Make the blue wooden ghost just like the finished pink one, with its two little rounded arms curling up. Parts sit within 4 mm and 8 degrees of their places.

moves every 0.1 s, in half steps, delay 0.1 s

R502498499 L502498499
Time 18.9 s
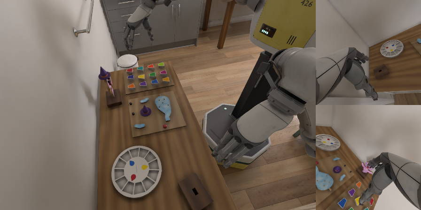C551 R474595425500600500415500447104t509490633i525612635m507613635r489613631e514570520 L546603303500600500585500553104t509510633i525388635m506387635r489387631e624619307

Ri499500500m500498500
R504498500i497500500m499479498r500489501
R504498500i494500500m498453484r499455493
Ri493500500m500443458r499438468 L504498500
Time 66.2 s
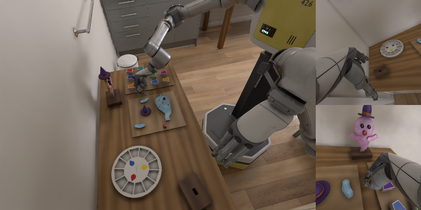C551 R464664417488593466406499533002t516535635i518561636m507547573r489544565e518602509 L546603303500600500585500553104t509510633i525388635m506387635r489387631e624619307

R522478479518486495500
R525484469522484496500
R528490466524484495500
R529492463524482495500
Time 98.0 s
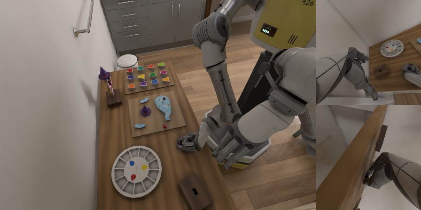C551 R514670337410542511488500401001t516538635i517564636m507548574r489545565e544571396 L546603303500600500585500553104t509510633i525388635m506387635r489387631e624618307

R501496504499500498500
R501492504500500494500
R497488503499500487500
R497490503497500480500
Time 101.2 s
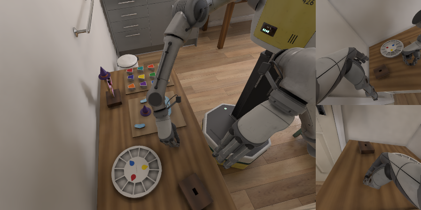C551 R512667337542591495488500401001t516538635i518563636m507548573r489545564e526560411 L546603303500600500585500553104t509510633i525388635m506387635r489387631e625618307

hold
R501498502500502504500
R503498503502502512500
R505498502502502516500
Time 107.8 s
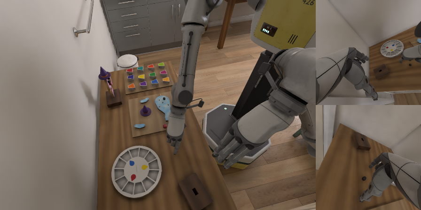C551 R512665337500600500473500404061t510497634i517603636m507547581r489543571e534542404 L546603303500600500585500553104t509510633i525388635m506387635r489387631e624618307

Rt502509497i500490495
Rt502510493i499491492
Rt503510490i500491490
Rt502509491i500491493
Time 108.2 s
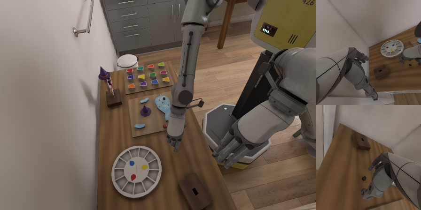C551 R512665337500600500473500404040t512511631i516588630m507547581r489543571e534542404 L546603303500600500585500553104t509510633i525388635m506387635r489387631e624618307

Rt502509495i501491497
Rt501508498i501490500
Rt501506500i501495500
Rt501504500i501495500
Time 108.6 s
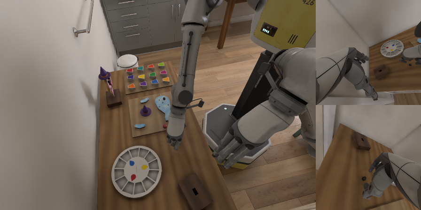C551 R512665337500600500473500404022t515523622i517576624m507547581r489543571e534542404 L546603303500600500585500553104t509510633i525388635m506387635r489387631e624618307

Rt500504500
hold
Rt500501500
Rt500503499i500496499m500500497r500501498
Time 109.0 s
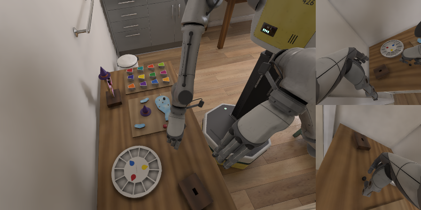C551 R512665337500600500473500404015t516528622i518571624m507547581r489543571e534542404 L546603303500600500585500553104t509510633i525388635m506387635r489387631e624618307

Rt501503500i499500500m500501500r500501500
Ri500498499m500501500
Rt500501500i500501500m500500501r500499501
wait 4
R501500504
R501502502
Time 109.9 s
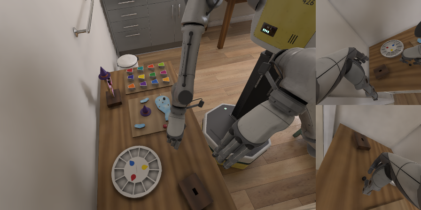C551 R512665337500600500473500404011t516531622i518570623m507547580r489543571e534542404 L546603303500600500585500553104t509510633i525388635m506387635r489387631e624618307

R501504502
R501506504
R501508504
R501508504
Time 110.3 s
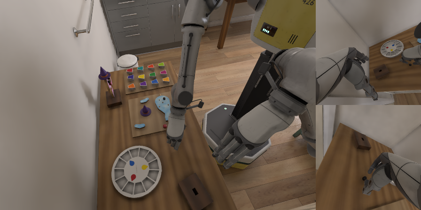C551 R512666337500600500473500404011t516531622i518570623m507547580r489543571e534543404 L546603303500600500585500553104t509510633i525388635m506387635r489387631e624618307

R501510504
R501508504
R501506502
R501502502
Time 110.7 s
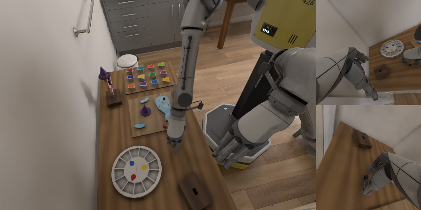C551 R512669337500600500473500404011t516531622i518570623m507547580r489543571e534545404 L546603303500600500585500553104t509510633i525388635m506387635r489387631e624618307

hold
hold
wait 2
R502498506
hold
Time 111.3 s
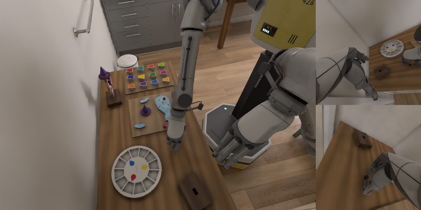C551 R512669337500600500473500404011t516531622i518570623m507547580r489543571e534546404 L546603303500600500585500553104t509510633i525388635m506387635r489387631e624618307

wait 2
R501500502
R501504502
R501508504
R501506504
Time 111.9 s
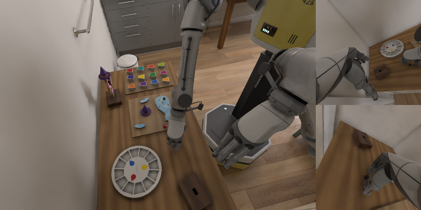C551 R512670337500600500473500404011t516531622i518570623m507547580r489543571e534546404 L546603303500600500585500553104t509510633i525388635m506387635r489387631e624618307

R501502504
R501500504
R501500504
R501500504
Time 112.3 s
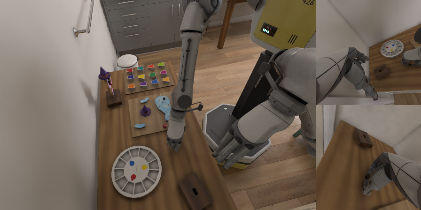C551 R512671337500600500473500404011t516531622i518570623m507547580r489543571e534547404 L546603303500600500585500553104t509510633i525388635m506387635r489387631e624618307

hold
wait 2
R501500502
hold
R501502504
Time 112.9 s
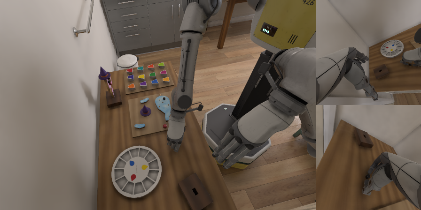C551 R512671337500600500473500404011t516531622i518570623m507547580r489543571e534548404 L546603303500600500585500553104t509510633i525388635m506387635r489387631e624618307

hold
R501502504i500501501
hold
Ri499501501
R501500504
hold
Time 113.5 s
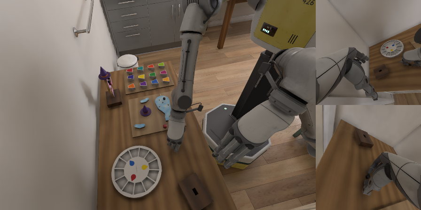C551 R512671337500600500473500404011t516531622i518570623m507547580r489543571e533548404 L546603303500600500585500553104t509510633i525388635m506387635r489387631e624618307

Ri499502501
hold
Ri499502502
hold
Rt500503500i500498501
Rt501504500i501495500
Rt501504500
Rt501504500i501495500
R502500506t501504500i500496500
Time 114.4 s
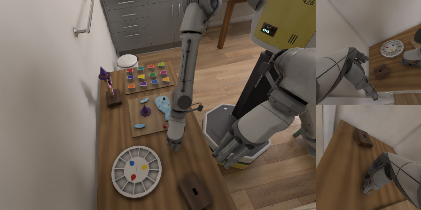C551 R512671337500600500473500404006t517535622i519566623m507547580r489543571e533548404 L546603303500600500585500553104t509510633i525388635m506387635r489387631e624618307

Rt501504500i500496500
Rt500501500i500499500
Rt500503499i501496498m500500498r500501498
Rt500504498m500500496r500500497
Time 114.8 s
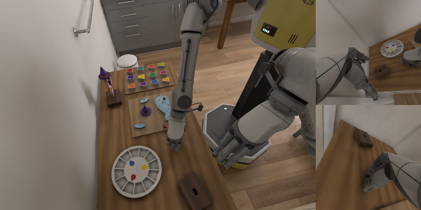C551 R512671337500600500473500404002t517537622i519564624m507547580r489543571e533548404 L546603303500600500585500553104t509510633i525388635m506387635r489387631e624618307

Rt500505498i500495498r500500497
Rt500503499i500497499m500500497r500500497
R501500504i500498500m500500497r500500497
Rr500501498
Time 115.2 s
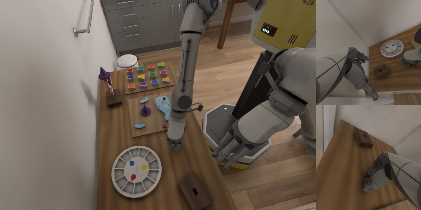C551 R512672337500600500473500404001t518537622i519563623m507547576r489543567e533548404 L546603303500600500585500553104t509510633i525388635m506387635r489387631e624618307

hold
hold
Rt500503499i501497499
Rt500504499m500501499r500501499
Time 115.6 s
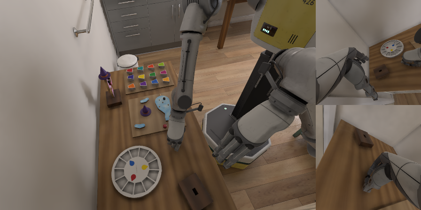C551 R512672337500600500473500404002t518537622i519563623m507547573r489544565e533548404 L546603303500600500585500553104t509510633i525388635m506387635r489387631e624618307

Rt500504499i501496499r500501498
Rt500505499m500501498
Rt500505499i500496499m500500498r500500498
Rt500505499m500500498
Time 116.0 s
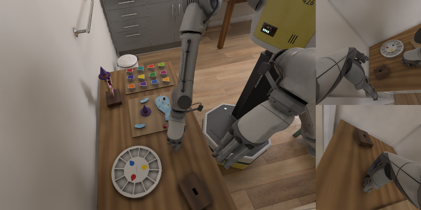C551 R512672337500600500473500404002t518537622i519563623m507548572r489545564e533548404 L546603303500600500585500553104t509510633i525388635m506387635r489387631e624618307

Rt500504499
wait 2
R501498504
R500496504
R501492504
R501488504t500503499i501497499
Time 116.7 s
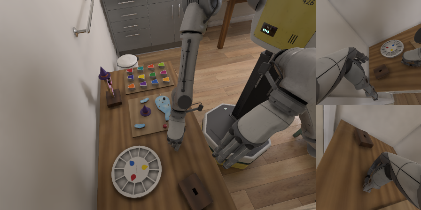C551 R512671337500600500473500404002t518537622i519563623m507548570r489545562e533548404 L546603303500600500585500553104t509510633i525388635m506387635r489387631e624618307

R501490504t500502499m500500501r500500501
R501494504m500500502r500500502
Rt500503499
Rt500503499i500498499m500500502
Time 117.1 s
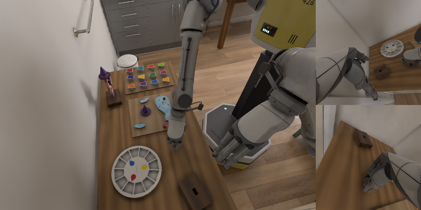C551 R512670337500600500473500404002t517537622i519563624m507548572r489545564e534546404 L546603303500600500585500553104t509510633i525388635m506387635r489387631e624618307

R501498504
R500490506
R500478511
R497466516500502500500
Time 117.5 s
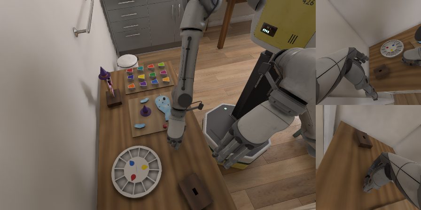C551 R512669337500600500473500404002t517537622i519564624m507548573r489545564e534546404 L546603303500600500585500553104t509510633i525388635m506387635r489387631e624618307

R496460523
R490464540
R483476558
R478486571
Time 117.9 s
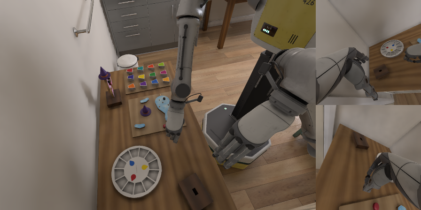C551 R510662343499600500472500404002t517537622i519564624m507548573r489545564e530538409 L546603303500600500585500553104t509510633i525388635m506387635r489387631e624618307

R478494577
R478498577
R478500577
R478496577
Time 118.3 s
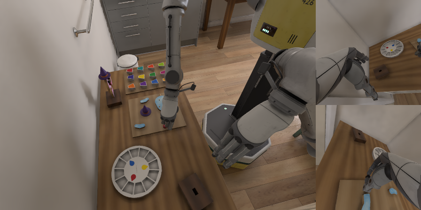C551 R505661358499600500472500404002t517537622i519564624m507548573r489545564e519536424 L546603303500600500585500553104t509510633i525388635m506387635r489387631e625618307

R476496578
R475494576e466504575
R476496578
R476498578
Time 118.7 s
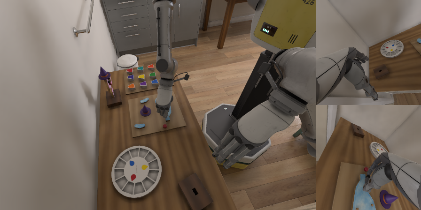C551 R500660374499600500472500404002t517537622i519564624m507548573r489545564e511536441 L546603303500600500585500553104t509510633i525388635m506387635r489387631e625618307

R478500577
R478502572
R479504570
R484506564
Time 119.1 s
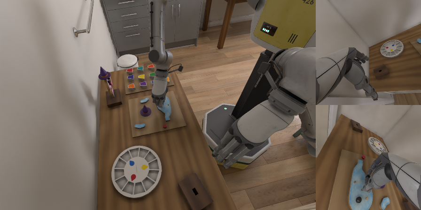C551 R495660390499600500472500404002t517537622i519564624m507548573r489545564e506536457 L546603303500600500585500553104t509510633i525388635m506387635r489387631e625618307

R487506556
R490506542
R494504528
R499502513
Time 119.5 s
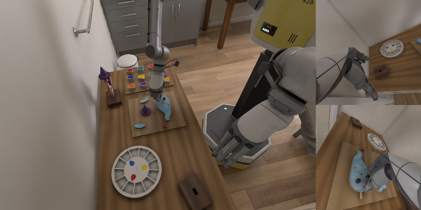C551 R492662400500600500472500404002t517537622i519564624m507548573r489545564e505537468 L546603303500600500585500553104t509510633i525388635m506387635r489387631e625618307

hold
R503498501
hold
hold
hold
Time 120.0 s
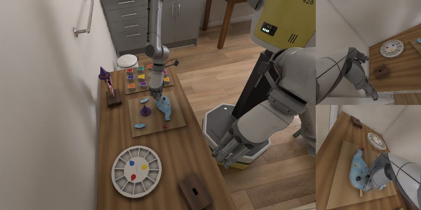C551 R491662401500600500472500404002t517537622i519564624m507548573r489545564e504537469 L546603303500600500585500553104t509510633i525388635m506387635r489387631e625618307

hold
R502498499t499502500i500497499r500499501
Rt499502500
R502498499t499503500
Rt500503499
